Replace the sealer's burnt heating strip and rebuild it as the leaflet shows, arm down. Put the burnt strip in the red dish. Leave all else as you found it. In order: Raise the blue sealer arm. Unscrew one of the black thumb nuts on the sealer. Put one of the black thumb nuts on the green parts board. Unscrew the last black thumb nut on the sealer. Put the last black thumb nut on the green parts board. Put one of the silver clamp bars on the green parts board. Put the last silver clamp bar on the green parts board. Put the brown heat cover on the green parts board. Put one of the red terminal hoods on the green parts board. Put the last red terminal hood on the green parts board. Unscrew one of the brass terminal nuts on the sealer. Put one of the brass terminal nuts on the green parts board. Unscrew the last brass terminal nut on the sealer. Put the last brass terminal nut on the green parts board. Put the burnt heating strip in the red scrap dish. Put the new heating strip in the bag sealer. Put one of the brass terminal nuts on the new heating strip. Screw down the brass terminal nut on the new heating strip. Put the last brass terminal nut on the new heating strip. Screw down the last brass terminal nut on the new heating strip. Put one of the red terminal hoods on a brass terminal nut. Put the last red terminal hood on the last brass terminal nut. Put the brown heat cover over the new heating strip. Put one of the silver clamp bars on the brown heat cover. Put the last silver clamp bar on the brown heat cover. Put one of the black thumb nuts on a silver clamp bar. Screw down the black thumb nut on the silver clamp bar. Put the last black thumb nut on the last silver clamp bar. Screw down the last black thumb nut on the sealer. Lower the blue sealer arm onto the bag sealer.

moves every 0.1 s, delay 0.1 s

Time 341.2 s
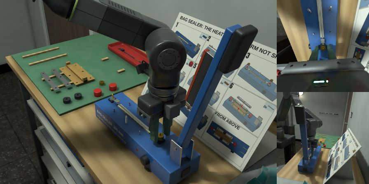C534 R515628385500600500567500574029e436519392

R499499500500448499500
R499499500500448499500
R498499500500448500500
R498499500500448500500
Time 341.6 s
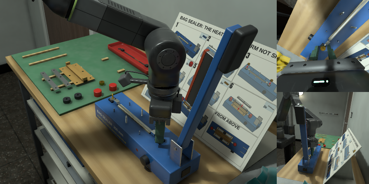C534 R514628385500600501496499600029e436519392

R499499500500448500500
R499499500499448499500
R499499500499448499500
R499499500500448500500
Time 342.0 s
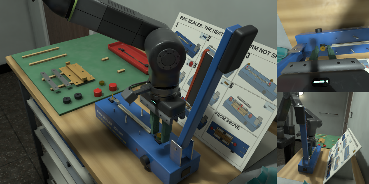C534 R514628385501600500428500569029e436519392

R499499500500450500500
R499499500500461500500
R499499500500475500500
R499499500500488500500
